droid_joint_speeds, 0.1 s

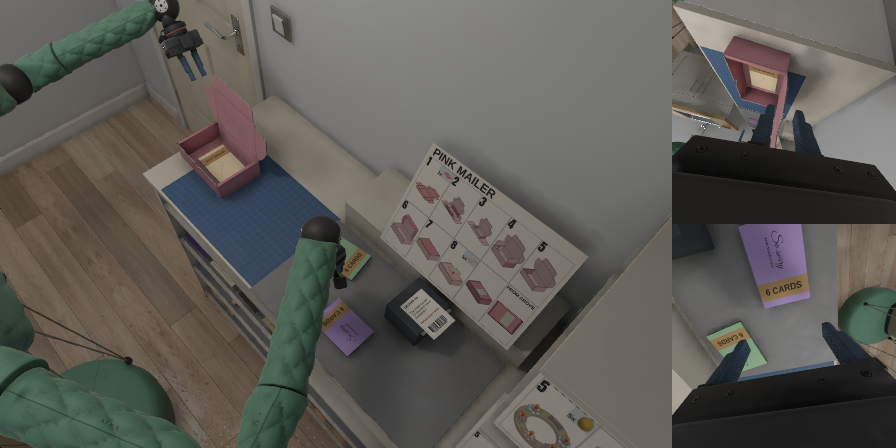R joints 76 67 -79 105 84 -89 -54, 740 -461 128, 0 1 -100, -100 -1 0, 101. L joints 63 43 -48 76 104 -92 -62, 910 304 197, -8 -65 -75, 100 -3 -8, 26. Torso joints 734. Base. Camera 364 -914 1253, 38 41 -83, 73 -68 0

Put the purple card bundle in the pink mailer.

[-0.08, 0.23, 0.08, -0.17, 0.03, 0.04, -0.39, 0.08, 0.00, 0.00, 0.00, -0.01, 0.00, 0.00, 0.00, 0.76, 0.000, 0.000, 0.000, 0.00]
